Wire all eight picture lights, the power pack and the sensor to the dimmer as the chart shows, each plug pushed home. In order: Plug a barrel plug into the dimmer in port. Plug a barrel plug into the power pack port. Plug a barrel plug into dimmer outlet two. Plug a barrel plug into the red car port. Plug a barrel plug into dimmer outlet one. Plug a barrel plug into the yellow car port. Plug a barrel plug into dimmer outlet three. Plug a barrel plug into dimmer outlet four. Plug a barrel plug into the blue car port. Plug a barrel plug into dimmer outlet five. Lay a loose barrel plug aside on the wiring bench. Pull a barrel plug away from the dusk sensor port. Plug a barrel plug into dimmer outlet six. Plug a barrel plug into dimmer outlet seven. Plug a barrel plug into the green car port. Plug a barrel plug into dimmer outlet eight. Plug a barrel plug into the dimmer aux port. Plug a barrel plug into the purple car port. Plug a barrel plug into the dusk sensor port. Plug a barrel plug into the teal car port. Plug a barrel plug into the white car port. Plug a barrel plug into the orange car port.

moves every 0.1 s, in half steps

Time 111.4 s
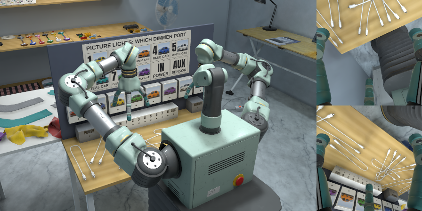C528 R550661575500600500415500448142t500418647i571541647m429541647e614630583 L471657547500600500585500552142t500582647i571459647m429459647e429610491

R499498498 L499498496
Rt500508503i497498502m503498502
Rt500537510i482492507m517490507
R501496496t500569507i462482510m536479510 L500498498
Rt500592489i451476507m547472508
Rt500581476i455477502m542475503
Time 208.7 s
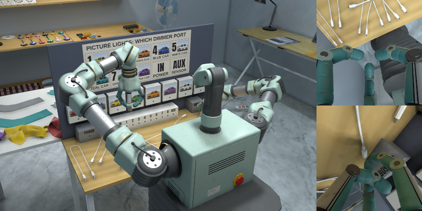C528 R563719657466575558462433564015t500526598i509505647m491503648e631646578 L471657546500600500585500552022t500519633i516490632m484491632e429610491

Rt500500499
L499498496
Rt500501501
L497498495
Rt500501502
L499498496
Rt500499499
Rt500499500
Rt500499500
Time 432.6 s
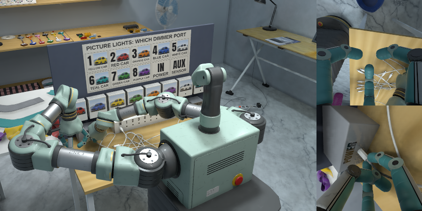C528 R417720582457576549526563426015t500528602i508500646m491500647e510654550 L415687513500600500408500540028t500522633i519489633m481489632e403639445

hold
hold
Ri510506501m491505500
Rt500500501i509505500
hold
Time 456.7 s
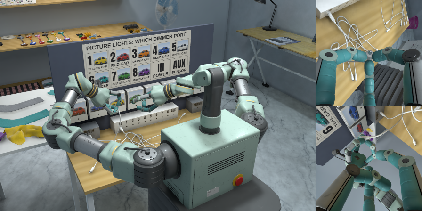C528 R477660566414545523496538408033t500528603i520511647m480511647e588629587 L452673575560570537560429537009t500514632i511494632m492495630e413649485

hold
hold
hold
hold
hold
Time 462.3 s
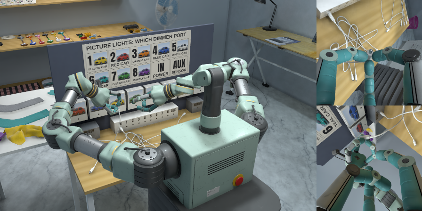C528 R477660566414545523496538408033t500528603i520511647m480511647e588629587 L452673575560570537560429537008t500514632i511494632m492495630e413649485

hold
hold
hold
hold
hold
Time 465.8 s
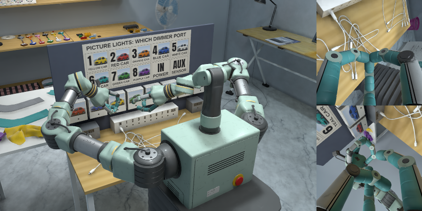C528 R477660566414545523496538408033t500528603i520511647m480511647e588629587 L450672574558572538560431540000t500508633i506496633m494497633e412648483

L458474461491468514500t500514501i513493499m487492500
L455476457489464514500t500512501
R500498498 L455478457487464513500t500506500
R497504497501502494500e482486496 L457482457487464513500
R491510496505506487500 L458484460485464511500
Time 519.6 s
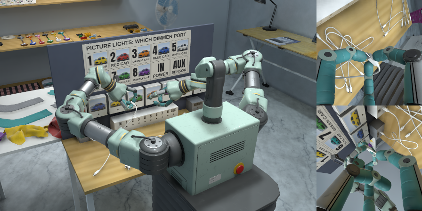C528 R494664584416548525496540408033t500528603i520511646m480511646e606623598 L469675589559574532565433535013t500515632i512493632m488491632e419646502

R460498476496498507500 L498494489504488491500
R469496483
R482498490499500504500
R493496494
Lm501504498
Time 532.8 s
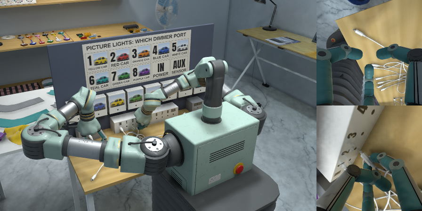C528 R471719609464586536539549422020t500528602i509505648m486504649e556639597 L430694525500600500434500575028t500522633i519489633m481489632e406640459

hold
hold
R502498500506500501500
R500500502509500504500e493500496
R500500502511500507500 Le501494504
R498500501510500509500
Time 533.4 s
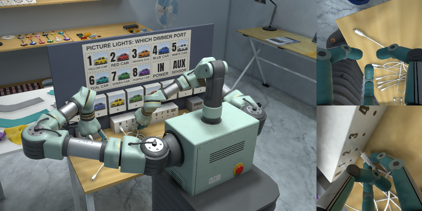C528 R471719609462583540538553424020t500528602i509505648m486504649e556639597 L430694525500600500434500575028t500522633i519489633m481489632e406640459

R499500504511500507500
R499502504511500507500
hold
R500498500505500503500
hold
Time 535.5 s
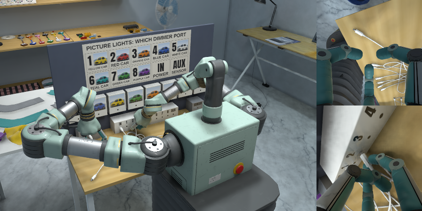C528 R469720611458579546535560428018t500528601i506503645m484504650e555640597 L430694525500600500434500575028t500522633i519489633m481489632e407639459

Rt500500499i505503500
hold
Ri495500498
Rt500500501i489498496m507500496
hold
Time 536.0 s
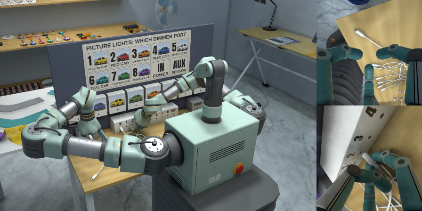C528 R469720611458579546535560428021t500528600i514507646m491506646e555640597 L430694525500600500434500575028t500522633i519489633m481489632e407639459

hold
Rt500500501i492496498m508500496
Ri488494496m509500495
Ri487494497m509501495
Rt500500499i485494495m509501495
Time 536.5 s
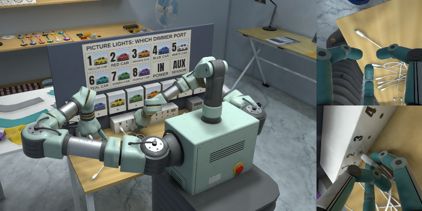C528 R469720611458579546535560428019t500528602i512505648m490507645e555640597 L430694525500600500434500575028t500522633i519489633m481489632e407639459

Ri482494492m510501495
Ri495499497
Ri502503500
Ri506506503
Rt500500501i506506503
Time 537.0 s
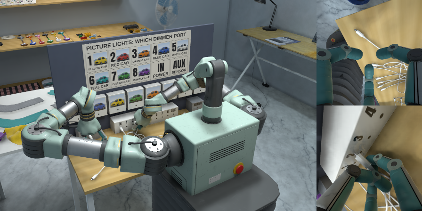C528 R469720611458579546535560428013t500528601i505500644m498511642e555640597 L430694525500600500434500575028t500522633i519489633m481489632e407639459

hold
Rt500500501m502497498
Rt500500501
hold
Rt500500499i499501500
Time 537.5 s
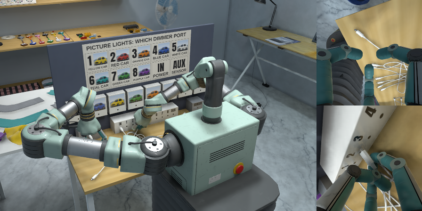C528 R469720611458579546535560428016t500528602i510504647m499509640e555640597 L430694525500600500434500575028t500522633i519489633m481489632e407639459

Rt500499498
R504498501
R505496503t500499498
R507496506t500500498
R507496506t500500499
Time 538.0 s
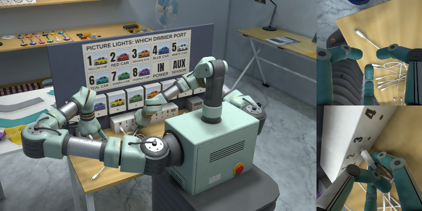C528 R469720612458579546535560428015t500527599i510504647m499508640e556640597 L430694525500600500434500575028t500522633i519489633m481489632e407639459

R505496503
Rt500500501
R504496501t500501502
hold
Rt500500498
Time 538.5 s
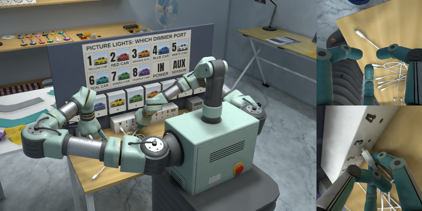C528 R470719613458579546535560428016t500528601i510504647m499508640e556640597 L430694525500600500434500575028t500522633i519489633m481489632e407639459

R502498499t500499498
Ri503504499m497494502
Ri503504500m490498505
Ri503503500m490499505
Rm491503504
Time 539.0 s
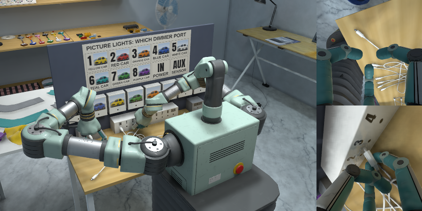C528 R470720613458579546535560428019t500527599i512508647m492505644e556640597 L430694525500600500434500575028t500522633i519489633m481489632e407639459

Rt500500501
Rt500501501
Rt500501502
Rt500501502
Rt500501503
Rt500500502
Rt500500501
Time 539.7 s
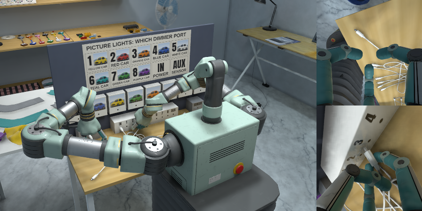C528 R470720613458579546535560428024t500528603i513508647m487508646e556640597 L430694525500600500434500575028t500522633i519489633m481489632e407639459

hold
Rt500500499
hold
Ri495497500m505497500
hold
Rt500500501
Ri496498499m504498500
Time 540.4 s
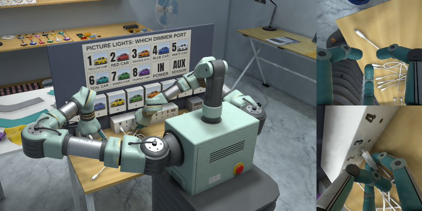C528 R470720613458579546535560428017t500528602i509506647m491505646e556640597 L430694525500600500434500575028t500522633i519489633m481489632e407639459

hold
Rt500500499
Rt500500498i499499500
hold
Rt500499500
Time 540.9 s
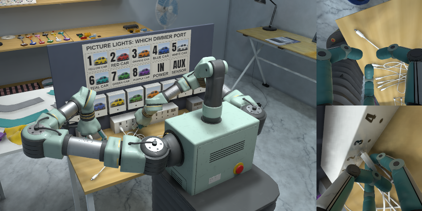C528 R470720613458579546535560428015t500528601i508504647m493504647e556640597 L430694525500600500434500575028t500522633i519489633m481489632e407639459

hold
Rt500499498
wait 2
Rt500500499
hold
R504496499500502500500
R507496497500506498500t500500501
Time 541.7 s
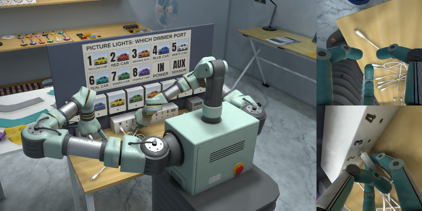C528 R470720613458579546535560428014t500527599i507504647m493504647e556640597 L430694525500600500434500575028t500522633i519489633m481489632e407639459

R509498496503512495500
R511498496504514493500t500501502
R511498496504516493500
R511496496504516493500t500500498
R512498494504518493500t500499498
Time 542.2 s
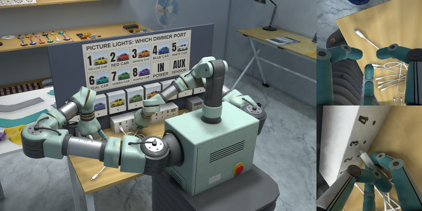C528 R472720612467579551530560426014t500528600i507504647m493504647e552638595 L430694525500600500434500575028t500522633i519489633m481489632e407639459

R512498494504518493500
R512498494504518493500
R511498496504516493500
R511500496502514492500
R511500498501512494500t500500501
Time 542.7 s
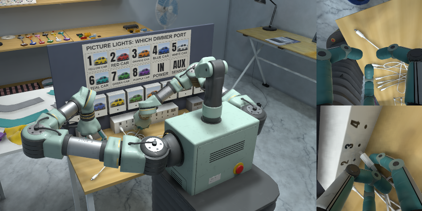C528 R474720612479579557524561424014t500527599i507504647m493504647e546637592 L430694525500600500434500575028t500522633i519489633m481489632e407639459

R507498497501510496500
R504496499t500501502
hold
Rt500500499
hold
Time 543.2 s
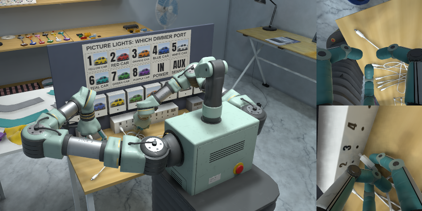C528 R475720612483580558522561424014t500528600i507504647m493504647e544637591 L430694525500600500434500575028t500522633i519489633m481489632e407639459

Rt500499498
hold
hold
R507496497500504500500
R511496496500508500500t500501501
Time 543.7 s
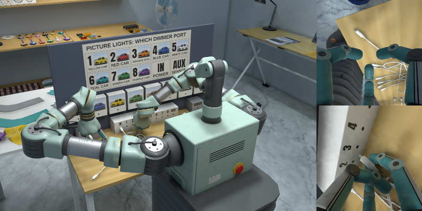C528 R475720612483580558521561423014t500527598i507504647m493504647e544637591 L430694525500600500434500575028t500522633i519489633m481489632e407639459

R518496494500514500500t500501502
R520496494500518500500t500501502
R522496493500520500500
R520496492500520500500t500499498
R520498492498520500500t500499498
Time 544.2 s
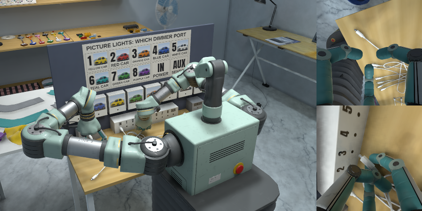C528 R479720610491580560511561421014t500528600i507504647m493504647e543636590 L430694525500600500434500575028t500522633i519489633m481489632e407639459

R520498492498520500500
R520498492498520500500
R518498492500520500500
R518500492500520500500
R519502490500520500500t500500501
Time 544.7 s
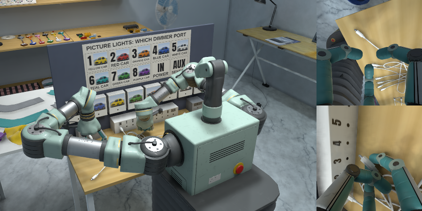C528 R483720609501580560499560420014t500527598i507504647m493504647e541636589 L430694525500600500434500575028t500522633i519489633m481489632e407639459

R519504490498522500500t500501502
R516504491498522500500
R516504491498520500500
R514504491500518502500t500499498
R514504491500518502500t500499498
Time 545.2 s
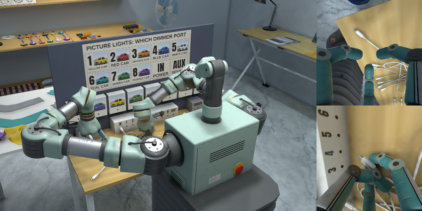C528 R487721607510581558486559420014t500528600i507504647m493504647e539637588 L430694525500600500434500575028t500522633i519489633m481489632e407639459

R512504494500514500500t500499498
R507502496
R505500497500504500500
Rt500500501
hold
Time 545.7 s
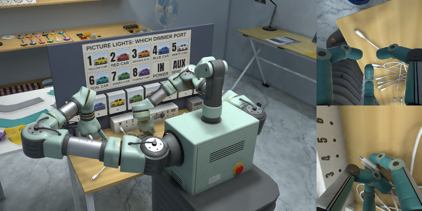C528 R488722606514581557481559422014t500527598i507504647m493504647e539638587 L430694525500600500434500575028t500522633i519489633m481489632e407639459

Rt500501502
Rt500501502
hold
Rt500500498i505503500m495503500
Rt500499498
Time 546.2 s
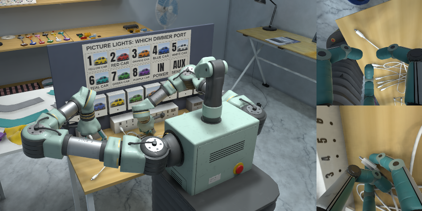C528 R488722606514581557481559422015t500528600i508504647m492505647e539638587 L430694525500600500434500575028t500522633i519489633m481489632e407639459

hold
Ri503502500m497502500
Ri502501500
hold
Rt500501501
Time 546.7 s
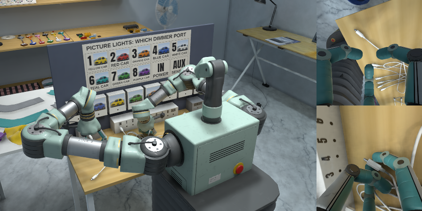C528 R488722606514581557481559422022t500527599i513508647m487508647e539638587 L430694525500600500434500575028t500522633i519489633m481489632e407639459

hold
Rt500501502
Rt500501502
Rt500500503
Rt500500502
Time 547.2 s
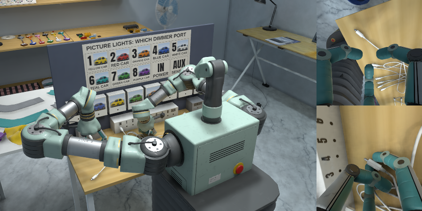C528 R488722606514581557481559422024t500528601i513508647m487508647e539638587 L430694525500600500434500575028t500522633i519489633m481489632e407639459

hold
hold
Ri505503499m495502499
Rt500500499
Rm495503500
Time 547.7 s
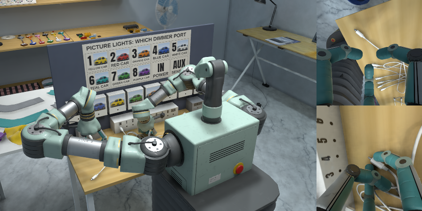C528 R488722606514581557481559422028t500528602i516509646m484509646e539638587 L430694525500600500434500575028t500522633i519489633m481489632e407639459

Rt500500501i505503501m494503501
Rt500500501
hold
Rm499501500
hold
